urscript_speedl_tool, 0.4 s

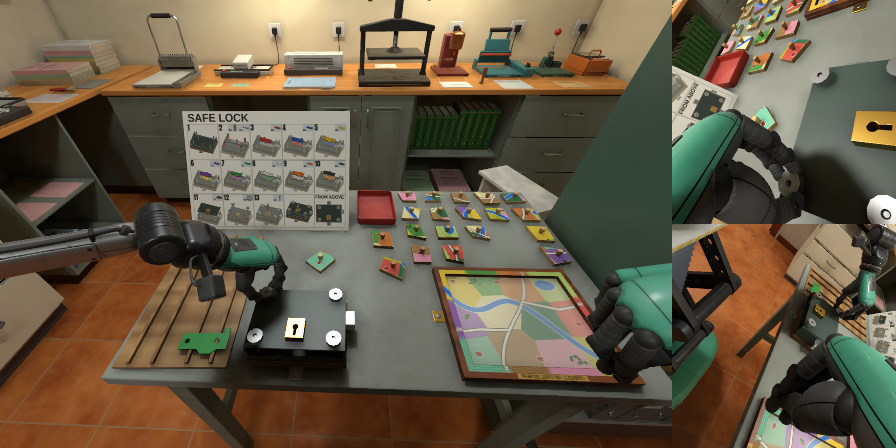R 286 305 123, 0 100 0, -100 0 8, 0, tips 15 60 118, 22 44 123, 5 41 120, -10 42 59, -22 40 53. L -133 431 313, 0 100 -1, -77 -1 -64, 15, tips 15 -29 124, 25 -57 126, 6 -61 126, -10 -43 56, -22 -42 51. Base. Head 6 34. Camera 1308, -1 65 76, 100 1 0

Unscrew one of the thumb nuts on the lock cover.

speedl(in_tool([0.000, 0.000, 0.000, 0.00, 0.00, 0.00]), a=5) # right
rq_move(255) # right
set_thumb([0.003, 0.015, -0.009]) # right
set_index([-0.001, -0.007, -0.004]) # right
set_middle([0.000, -0.007, -0.004]) # right
set_ring([0.000, 0.000, 0.000]) # right
set_little([0.000, 0.003, -0.003]) # right
speedl(in_tool([-0.003, -0.003, 0.000, 0.02, 0.01, -1.30]), a=5) # left
rq_move(255) # left
set_thumb([0.000, 0.000, 0.000]) # left
set_index([0.000, 0.000, 0.000]) # left
set_middle([0.000, 0.000, 0.000]) # left
set_ring([0.000, 0.000, 0.000]) # left
set_little([0.000, 0.000, 0.000]) # left
set_base([0.000, 0.000, 0.000])
set_head([0.00, 0.00])
